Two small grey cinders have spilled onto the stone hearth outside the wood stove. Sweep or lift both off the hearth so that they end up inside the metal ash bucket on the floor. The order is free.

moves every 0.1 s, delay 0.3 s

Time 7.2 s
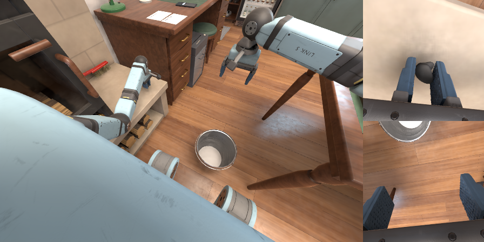C557 R556587356500600500412500547094e622547281 L438656422493600503461500408024e428625322

Le467486507
Le468484508
L500500500e470482509
Le472480510
L500500501
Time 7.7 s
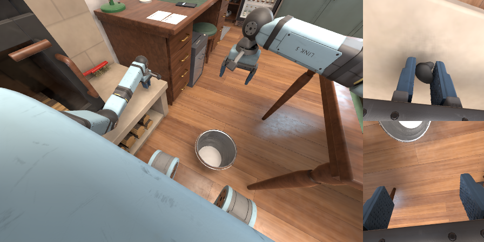C557 R556587356500600500412500547094e622547281 L438656422492600503461500408024e413620325

hold
hold
L500500500
hold
hold
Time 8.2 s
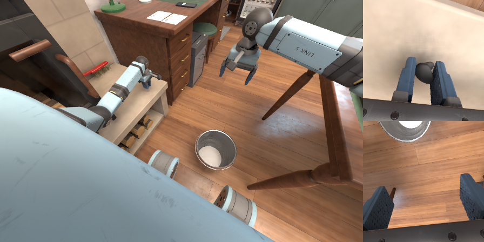C557 R556587356500600500412500547094e622547281 L438656421493600503461500408024e408617326

L509499497499498499500
L520498493498496498500
L532497488498496497500
L541498484498497496500
L546500480498500496500
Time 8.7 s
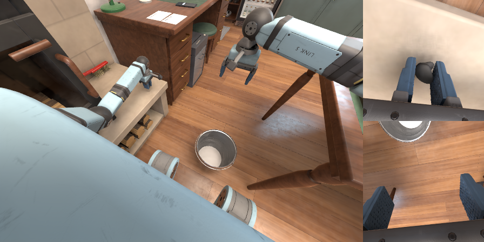C557 R556587356500600500412500547094e622547281 L441656420494600502463499407024e408618326

L546502477499503497500e516511491
L545504474500507498500e513511489
L544506473501510498500e512511488
R500500500 L544508472502513498500
L542508471503515498500
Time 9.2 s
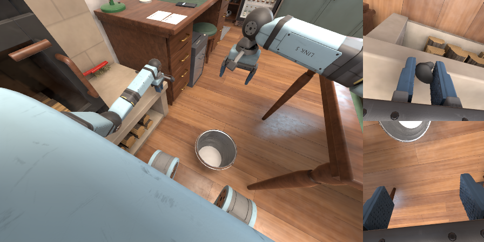C557 R556587356500600500412500547094e622547281 L464656410500600499463499407024e418623323

L540509470503516499500
L538510471503516500500
L537510472504517500500
L534510473504517501500
L534510473504517501500e506503494
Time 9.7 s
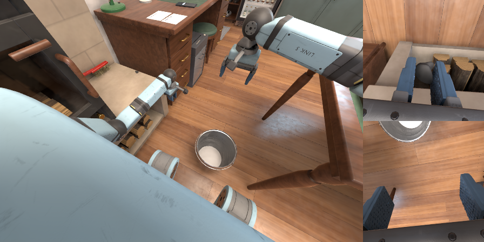C557 R556587356500600500412500547094e622547281 L488660394503600504440505420024e424629316

L534510473503518501500e506503496
L534511473503518500500e508504495
L534512473503517500500e510504495
L534513473503517501500
L533513473502517501500
